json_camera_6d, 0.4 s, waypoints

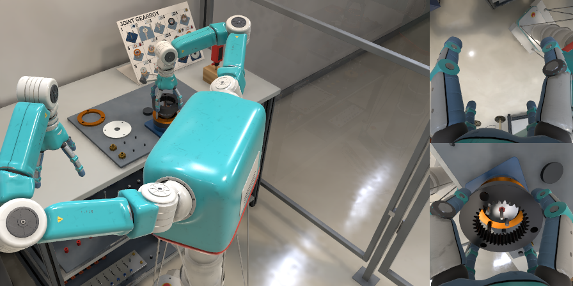R -191 -165 1671, -7 76 64, 46 -55 70, 106, tips 0 -60 123, 59 0 124, 0 59 124, -60 0 124. L -397 54 1057, -6 77 64, 33 -59 74, 126, tips 0 73 123, 73 0 123, 0 -73 123, -73 0 123. Base. Camera 1947, 6 -77 -64
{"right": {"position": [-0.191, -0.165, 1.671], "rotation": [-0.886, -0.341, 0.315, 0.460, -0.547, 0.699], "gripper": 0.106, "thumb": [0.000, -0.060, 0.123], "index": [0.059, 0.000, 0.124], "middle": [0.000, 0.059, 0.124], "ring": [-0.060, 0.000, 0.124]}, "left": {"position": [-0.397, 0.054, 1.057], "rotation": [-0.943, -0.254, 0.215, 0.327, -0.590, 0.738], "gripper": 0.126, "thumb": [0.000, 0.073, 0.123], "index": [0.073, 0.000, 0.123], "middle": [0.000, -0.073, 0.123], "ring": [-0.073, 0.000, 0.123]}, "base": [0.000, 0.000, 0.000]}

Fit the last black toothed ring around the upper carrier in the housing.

{"right": {"position": [-0.193, -0.162, 1.675], "rotation": [-0.892, -0.344, 0.293, 0.443, -0.537, 0.718], "gripper": 0.090, "thumb": [0.000, -0.047, 0.124], "index": [0.039, -0.002, 0.125], "middle": [0.002, 0.041, 0.124], "ring": [-0.041, -0.002, 0.125]}, "left": {"position": [-0.397, 0.054, 1.057], "rotation": [-0.943, -0.255, 0.214, 0.327, -0.590, 0.738], "gripper": 0.126, "thumb": [0.000, 0.073, 0.123], "index": [0.073, 0.000, 0.123], "middle": [0.000, -0.073, 0.123], "ring": [-0.073, 0.000, 0.123]}, "base": [0.000, 0.000, 0.000]}
